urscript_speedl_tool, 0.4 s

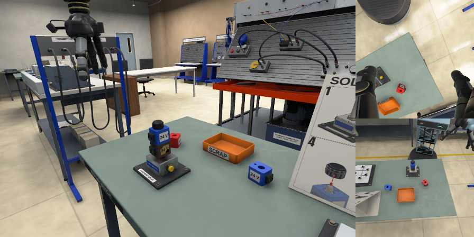R -305 52 687, -1 100 1, -18 -1 98, 152, tips 0 -93 176, 30 124 157, 0 90 178, -30 124 157. Camera 1135, -1 33 95, 100 4 0

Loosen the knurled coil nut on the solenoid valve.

speedl(in_tool([-0.145, -0.188, 0.004, 0.00, -0.01, 0.24]), a=5)
rq_move(0)
set_thumb([0.000, 0.000, 0.000])
set_index([0.000, 0.000, 0.000])
set_middle([0.000, 0.000, 0.000])
set_ring([0.000, 0.000, 0.000])
